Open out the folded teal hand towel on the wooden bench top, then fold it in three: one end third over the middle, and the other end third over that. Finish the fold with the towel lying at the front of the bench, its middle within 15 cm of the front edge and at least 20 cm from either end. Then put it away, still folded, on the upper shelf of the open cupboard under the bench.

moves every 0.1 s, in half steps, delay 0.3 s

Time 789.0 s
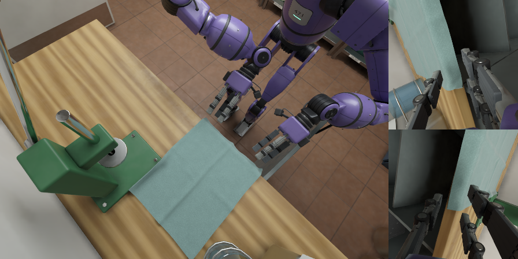C569 R535677335448557436463418456040e494608401 L574677295436558450546581536040e695660339

R489510489491504509500e546480454 L495514488491492511500e408576629
R486508483491502509500e537488466 L488510483491492509500e422546586
R484506481e519492484 L484506479e445524535
R480502480e502490500 L480502480e466510497
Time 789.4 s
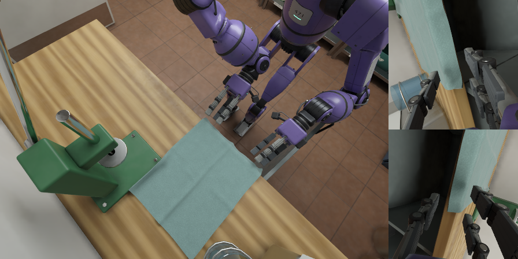C569 R533680334442545432471411466050e508595384 L573680293433548443536588531050e677685373

R478498480e494488505 L480500480e476504482
R480498482e496488504 L480498482e478504480
R487494487 L487494487
R493490493 L493488493
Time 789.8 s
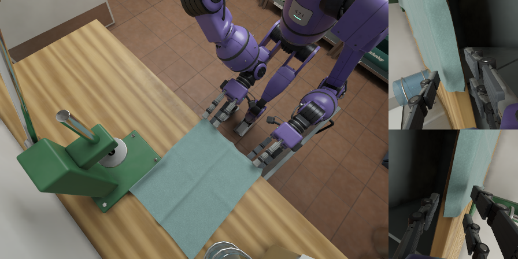C569 R530681330440541431473409469050e511593382 L570681289433544440533590529050e669689377

R500484498 L498484498
R500482502 L500482502
R502484502 L502484504
R502484502 L504484504
